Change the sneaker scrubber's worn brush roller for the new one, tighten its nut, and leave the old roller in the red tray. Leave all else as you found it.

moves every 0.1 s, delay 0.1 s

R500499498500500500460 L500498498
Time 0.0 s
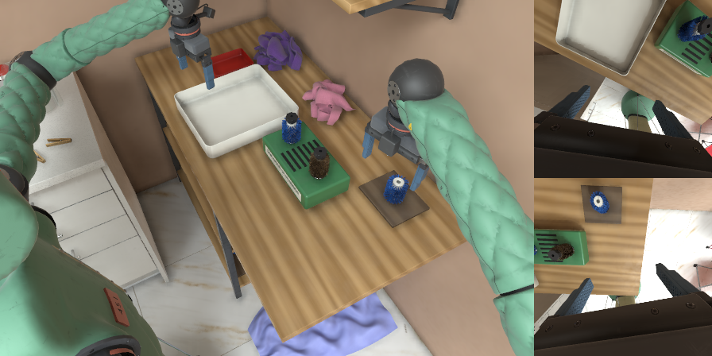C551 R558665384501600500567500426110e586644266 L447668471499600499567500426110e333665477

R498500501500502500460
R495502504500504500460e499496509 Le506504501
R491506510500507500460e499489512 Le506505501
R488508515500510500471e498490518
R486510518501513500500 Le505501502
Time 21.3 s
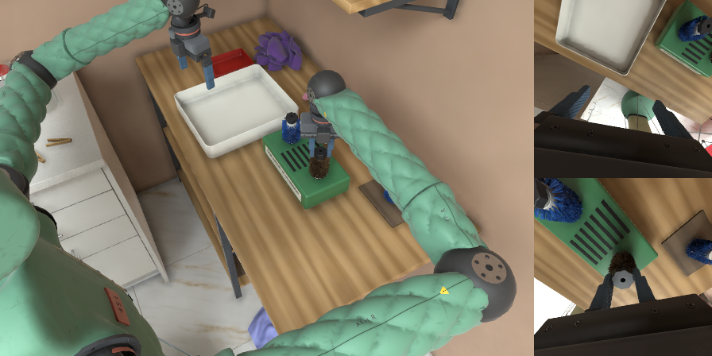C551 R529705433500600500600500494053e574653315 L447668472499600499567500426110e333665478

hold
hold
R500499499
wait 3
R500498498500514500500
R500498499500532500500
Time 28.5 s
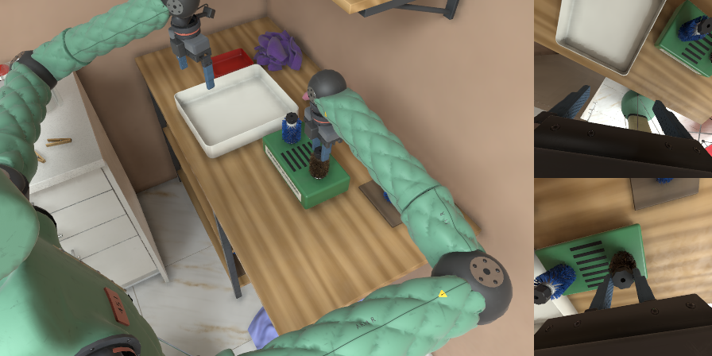C551 R528705433500600500545500411034e574656315 L447668472499600499567500426110e333665478

R500496498
hold
hold
hold
R500497498
hold
hold
R500497498500500500518
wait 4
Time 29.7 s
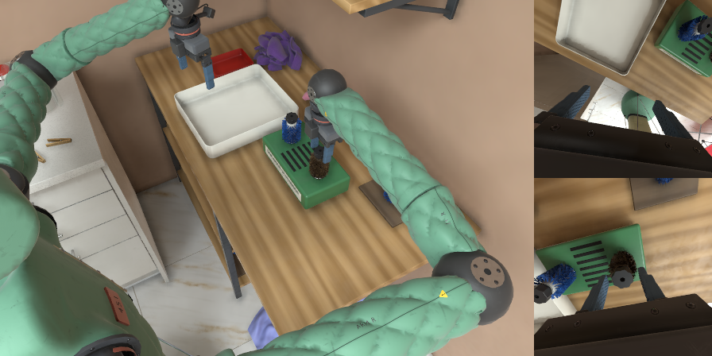C551 R528704432500600500545500411052e574655314 L447668471499600499567500426110e333665478

hold
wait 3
R499499498500500500492
R499500498
hold
R499500499501500499500
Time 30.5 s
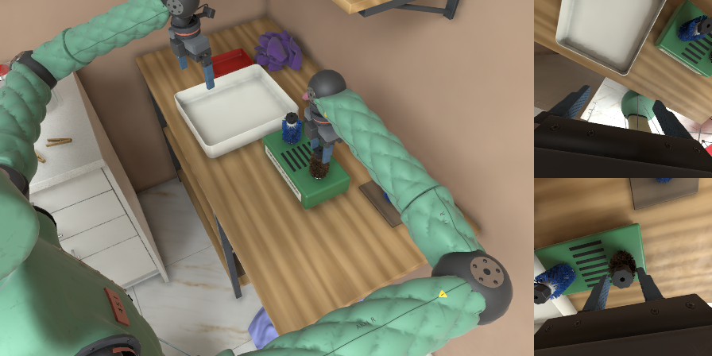C551 R528705432500600500545500411044e574656315 L447668471499600499567500426110e333665478

hold
hold
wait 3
R500499498500500500497
hold
hold
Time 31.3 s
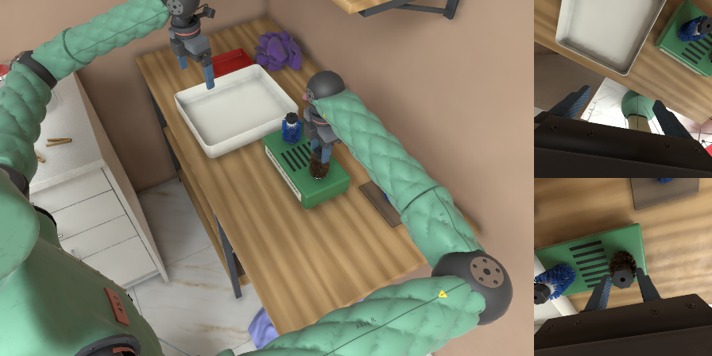C551 R528705432501600500545500411041e574656314 L447668471499600499567500426110e333665478

R500498499500500500497
hold
R500498499500500500497
hold
R499499498500500500497
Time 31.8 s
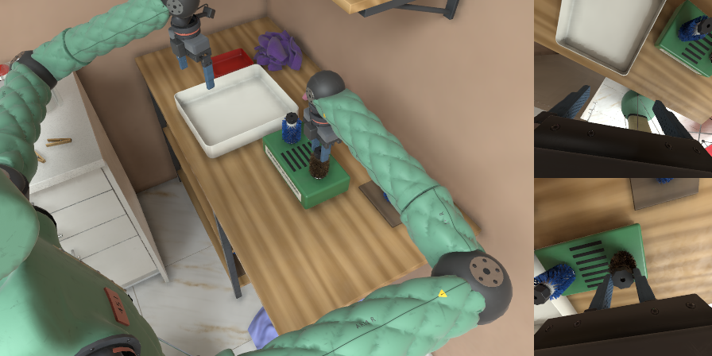C551 R528705432501600500545500411035e574656315 L447668471499600499567500426110e333665478

hold
R499499498500500500497
hold
R500498498500500500497
hold
R500498498500500500497
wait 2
R500498499500495500500
R500498499500487500500
R500498499500481500500
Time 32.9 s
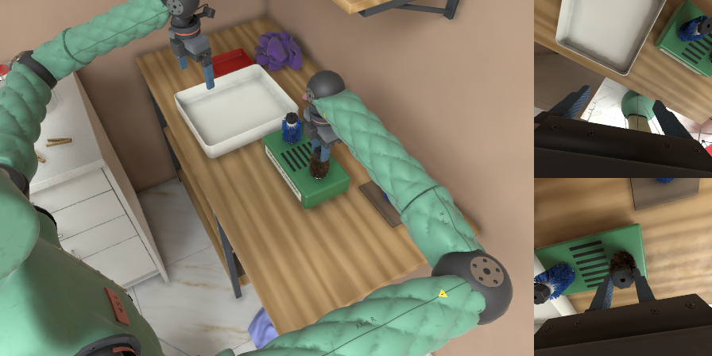C551 R528705432501600500547500412034e574655315 L447668471499600499567500426110e333665478

R500498499500479500500
R500498499500479500500
R500498499500479500500
R500498499500478500500
R499498499500478500500
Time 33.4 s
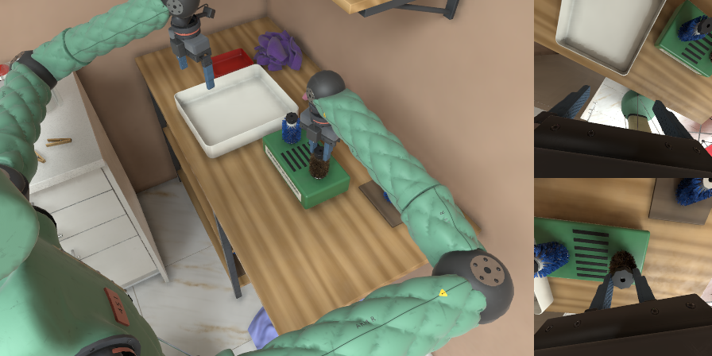C551 R528705432501600500575500434034e574655315 L447668471499600499567500426110e333665478

R499498499500479500500
R499498499500479500500
R499498498500479500500
R499498498500478500500
R499498498500478500500
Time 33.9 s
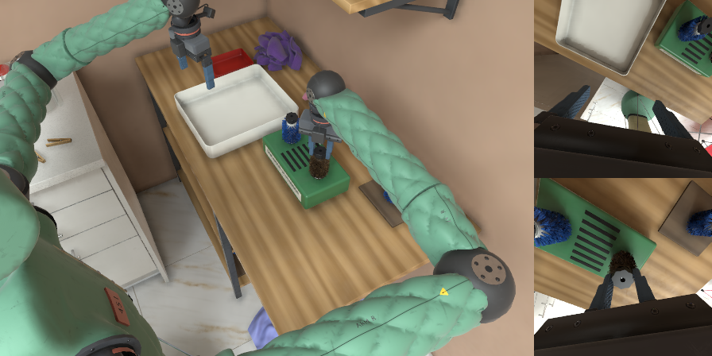C551 R529705432501600501596500471034e574653315 L447668472499600499567500426110e333665478

R499498499500480500500
R499498499500488500500
R499498499500495500500
hold
hold
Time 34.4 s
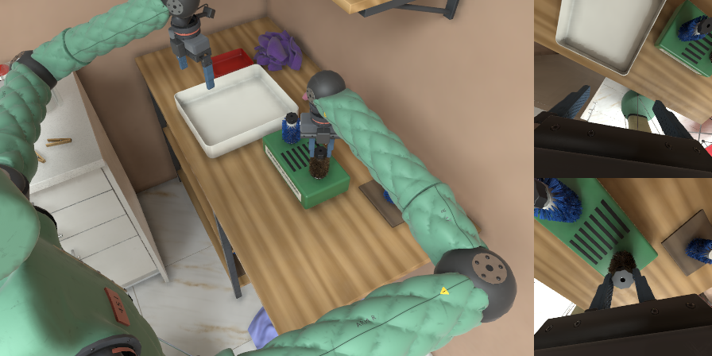C551 R529705432500600501600500494034e574653315 L447668471499600499567500426110e333665478

R500498498500500500518
hold
hold
R500499499
hold
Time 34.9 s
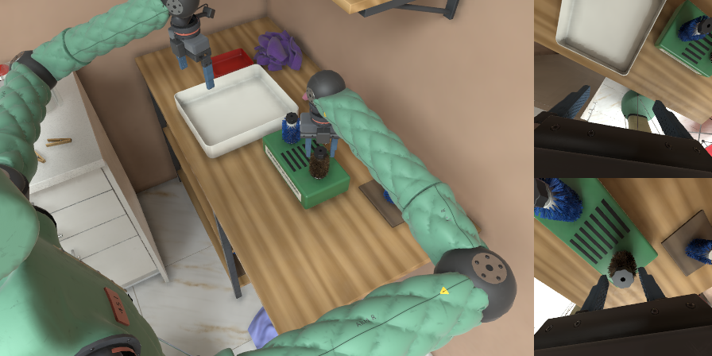C551 R529705432500600500600500494052e574653315 L447668471499600499567500426110e333665478

hold
hold
R500498498500510500500
R499498499500529500500
R499499499500542500500
R500499499500546500500
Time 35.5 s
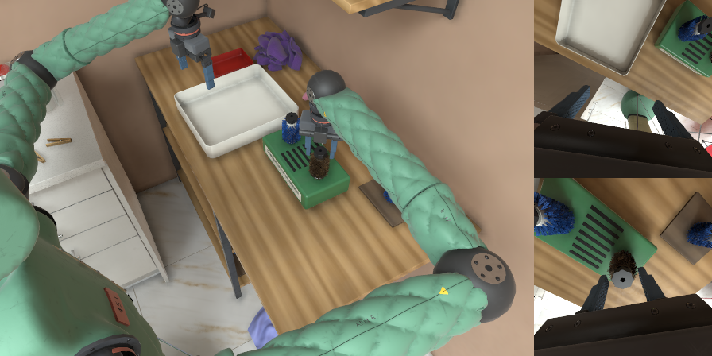C551 R529705432501600500595499468052e574653315 L447668471499600499567500426110e333665478

R501499499501547500500
R500498499501547500500
R500498498500548500500
R500498498500548500500
R500499499500548500500
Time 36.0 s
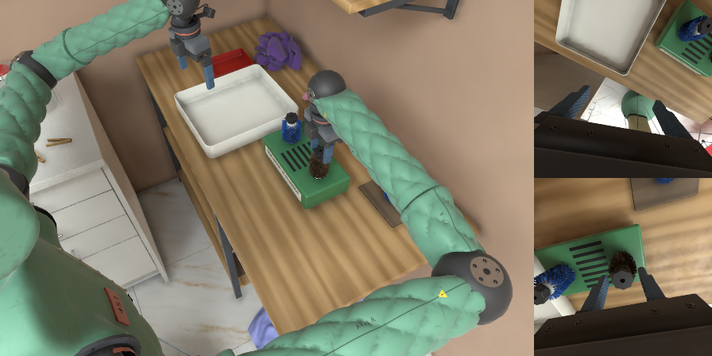C551 R528705432501600500530500405052e574656315 L447668471499600499567500426110e333665478

R499499499500548500500
R499498499500547500500
R500498499501547500500
R500499499501547500500
R500499498500547500500
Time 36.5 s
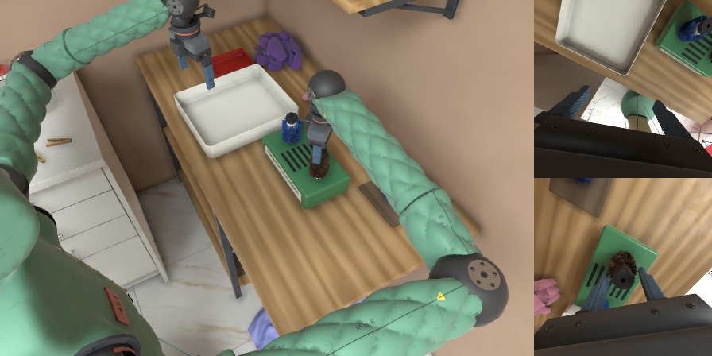C551 R528705433500600500446500416052e574659315 L447668471499600499567500426110e333665478

R500498499500547500500
R500498499500547500500
R499499498500547500500
R499499498500548500500
R500499499501540500500
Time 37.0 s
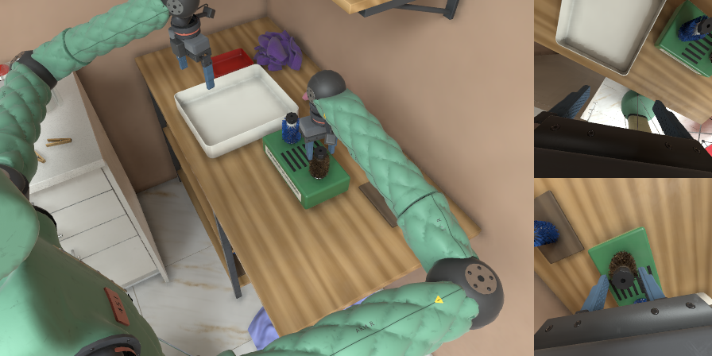C551 R528705433500600499403500478052e573661315 L447668471499600499567500426110e333665478

R500498499501522500500
R500498499500508500500
hold
hold
hold
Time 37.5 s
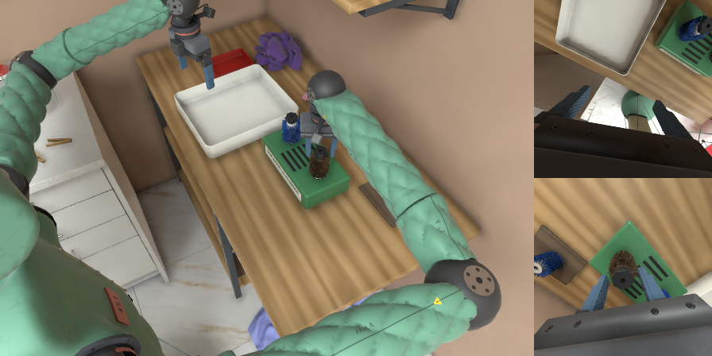C551 R528705433500600500400500506052e573663315 L447668471499600499567500426110e333665478

R500498498500499500497
hold
R500499498500500500497
hold
R500498498500500500497
R500498499
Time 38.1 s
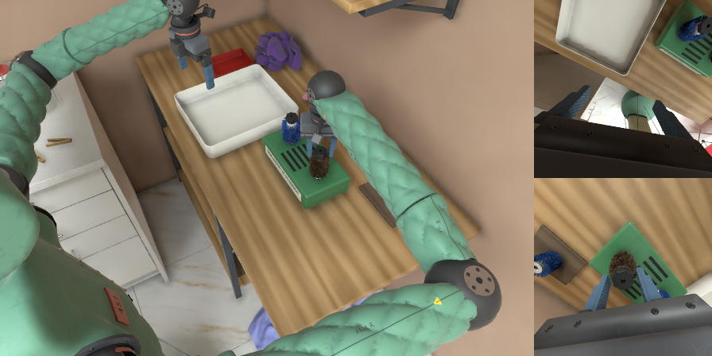C551 R528705433500600499400500506043e573663315 L447668471499600499567500426110e333665478

R500498499501500500497
hold
R500498498500500500497
hold
R499499499500500500497
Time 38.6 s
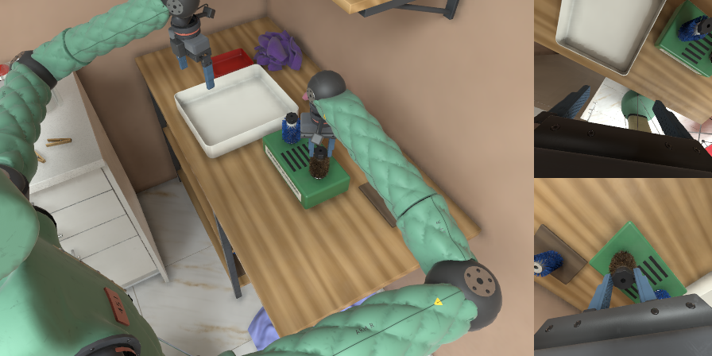C551 R528705433500600500400500506037e573663315 L447668471499600499567500426110e333665478

hold
R500499499500500500497
hold
R500499499500500500497
R500499498500500500497
R500499498500500500497
hold
R500499498500500500497
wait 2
R500499499500493500500
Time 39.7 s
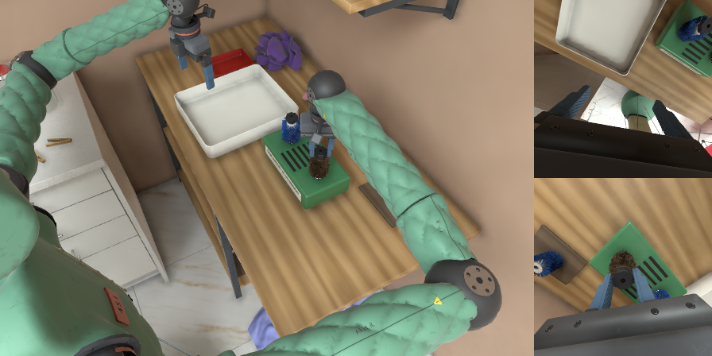C551 R528705433500600500400500506034e573663315 L447668472499600499567500426110e333665478

R500499499500475500500
R500499499500459500500
R500498498500452500500
R500498498500452500500
R500498498500453500500
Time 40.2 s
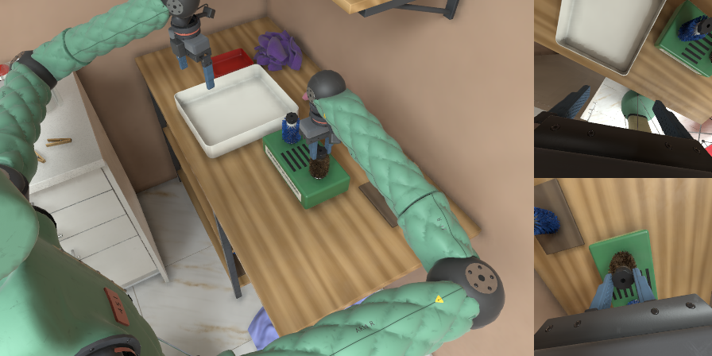C551 R528705433500600499414500450034e573661315 L447668472499600499567500426110e333665478

R499498499500452500500
R499498499500451500500
R499498499500452500500
R500498498500451500500
R500498498500452500500
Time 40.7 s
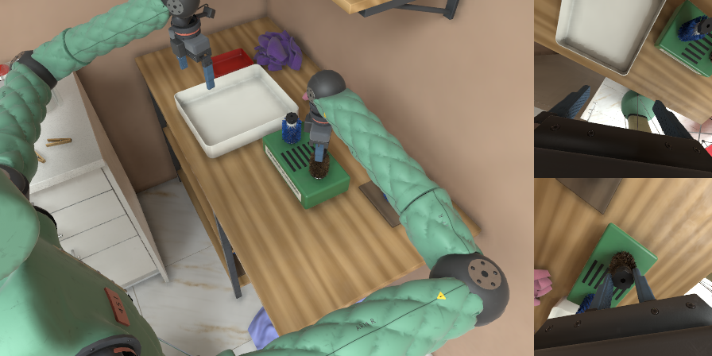C551 R528705433501600500492500400034e574657315 L447668471499600499567500426110e333665478

R500498498500452500500
R500498499500452500500
R500498499500453500500
R500498499500452500500
R500498499500452500500
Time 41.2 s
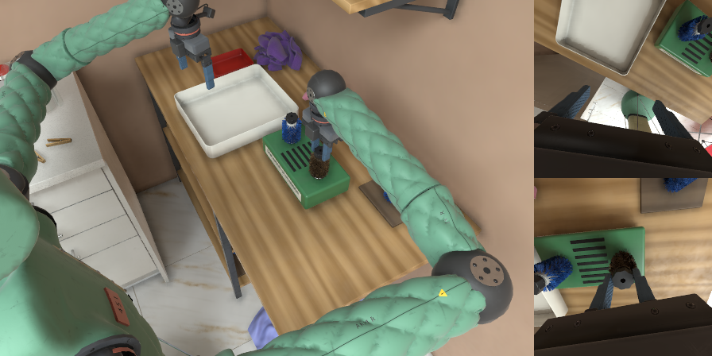C551 R529705433501600500571500429034e574655315 L447668471499600499567500426110e333665478

R500498499500452500500
R500498498500452500500
R500498498500459500500
R500498498500476500500
hold
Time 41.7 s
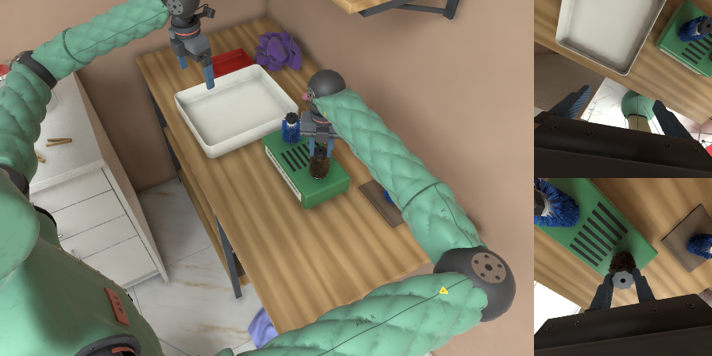C551 R529705433500600500600500494034e574653315 L447668472499600499567500426110e333665478

hold
R500497498500500500500
R500496498
hold
hold
R500498498500500500518
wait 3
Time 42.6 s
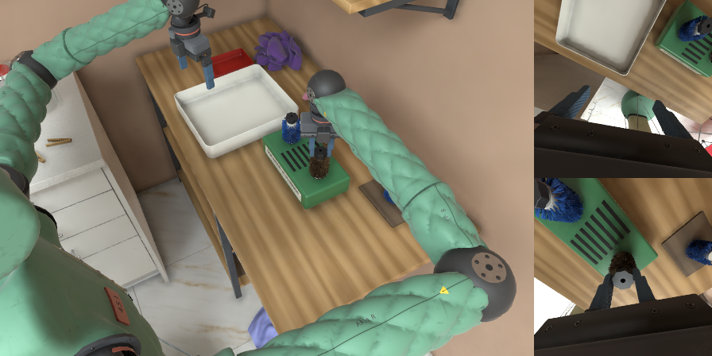C551 R529705433500600501600500495038e574653315 L447668471499600499567500426110e333665478

hold
hold
hold
hold
R499499499500506500500
R499499499500523500500
